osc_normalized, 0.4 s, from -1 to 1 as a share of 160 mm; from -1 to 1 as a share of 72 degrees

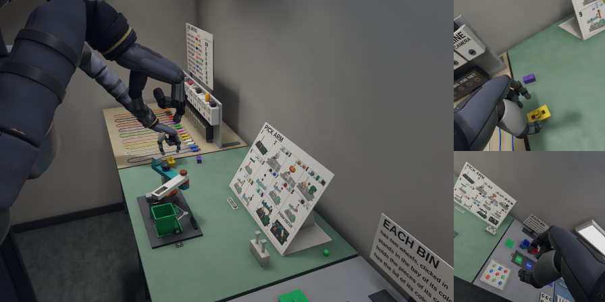R 420 -300 557, 0 0 -100, 98 19 0, 23, tips 14 21 124, 15 74 125, 6 43 74, -10 40 66, -21 39 59. L 438 498 74, 5 -20 -98, -97 -22 0, 30, tips 15 -15 124, 15 -78 125, 7 -43 74, -10 -40 66, -22 -39 60. Base. Camera 426 -872 788, 17 87 -47, 98 -18 1

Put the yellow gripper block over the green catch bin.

[0.000, 0.000, 0.000, 0.000, 0.000, 0.000, 0.52, 0.000, 0.000, 0.000, 0.000, 0.000, 0.000, 0.000, 0.000, 0.000, 0.000, 0.000, 0.000, 0.000, 0.000, 0.000, -0.010, -0.003, -0.099, 0.000, 0.000, 0.000, 0.37, 0.000, 0.000, 0.000, 0.000, 0.000, 0.000, 0.000, 0.000, 0.000, 0.000, 0.000, 0.000, 0.000, 0.000, 0.000, 0.000, 0.000, 0.000]
